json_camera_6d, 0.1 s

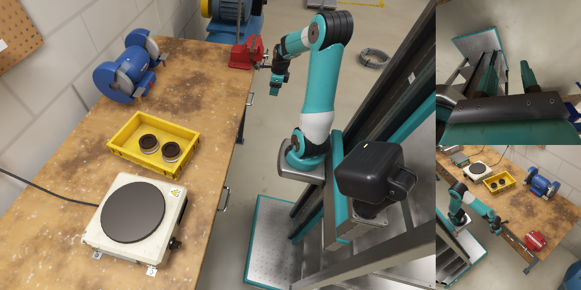R 266 -261 1079, 1 60 80, 30 -77 57, 44. Camera 1644, -1 -60 -80
{"arm": {"position": [0.266, -0.261, 1.079], "rotation": [-0.954, -0.234, 0.189, 0.300, -0.766, 0.568], "gripper": 0.044}}

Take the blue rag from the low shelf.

{"arm": {"position": [0.265, -0.250, 1.093], "rotation": [-0.954, -0.233, 0.189, 0.300, -0.767, 0.568], "gripper": 0.044}}
